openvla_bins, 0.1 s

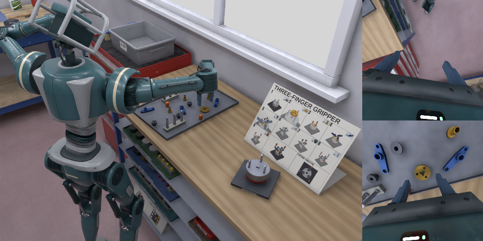R 127 -99 1734, 1 80 60, 83 -33 44, 66. L -545 -317 1663, 1 80 60, -100 5 -5, 110. Base. Camera 1023, -1 -80 -60

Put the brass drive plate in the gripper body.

128 130 130 128 128 128 152 128 128 128 128 128 128 255 128 128 128
